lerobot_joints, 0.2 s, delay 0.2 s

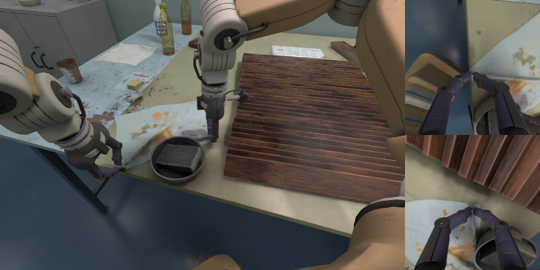R joints 129 25 -125 100 -65 26 1, 429 -242 796, 0 0 -100, -94 34 0, 0, tips 0 -6 146, 0 7 146. L joints 122 1 -109 89 -62 15 -43, 445 23 805, 19 -16 -97, 68 -69 24, 0, tips 0 5 146, 0 -7 148. Torso joints 310. Camera 118 -40 1179, 61 -34 -72, -48 -88 0
{"right_j1.pos": 129.3, "right_j2.pos": 25.1, "right_j3.pos": -125.2, "right_j4.pos": 100.1, "right_j5.pos": -65.3, "right_j6.pos": 25.9, "right_j7.pos": 1.3, "right_grip.pos": 0, "right_thumb_x.pos": 0.0, "right_thumb_y.pos": -6.5, "right_thumb_z.pos": 146.0, "right_index_x.pos": 0.0, "right_index_y.pos": 7.4, "right_index_z.pos": 146.3, "left_j1.pos": 121.9, "left_j2.pos": 0.9, "left_j3.pos": -109.0, "left_j4.pos": 89.5, "left_j5.pos": -62.0, "left_j6.pos": 14.9, "left_j7.pos": -43.3, "left_grip.pos": 0, "left_thumb_x.pos": 0.0, "left_thumb_y.pos": 5.4, "left_thumb_z.pos": 146.3, "left_index_x.pos": 0.0, "left_index_y.pos": -7.3, "left_index_z.pos": 147.7, "t1.pos": 310.1}

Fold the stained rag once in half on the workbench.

{"right_j1.pos": 130.8, "right_j2.pos": 22.3, "right_j3.pos": -127.4, "right_j4.pos": 91.4, "right_j5.pos": -66.4, "right_j6.pos": 31.1, "right_j7.pos": -8.8, "right_grip.pos": 0, "right_thumb_x.pos": 0.0, "right_thumb_y.pos": 26.8, "right_thumb_z.pos": 122.4, "right_index_x.pos": 0.0, "right_index_y.pos": -38.7, "right_index_z.pos": 109.0, "left_j1.pos": 123.9, "left_j2.pos": -2.4, "left_j3.pos": -109.8, "left_j4.pos": 80.9, "left_j5.pos": -63.7, "left_j6.pos": 18.9, "left_j7.pos": -45.4, "left_grip.pos": 0, "left_thumb_x.pos": 0.0, "left_thumb_y.pos": -28.8, "left_thumb_z.pos": 121.7, "left_index_x.pos": 0.0, "left_index_y.pos": 41.2, "left_index_z.pos": 106.3, "t1.pos": 310.1}
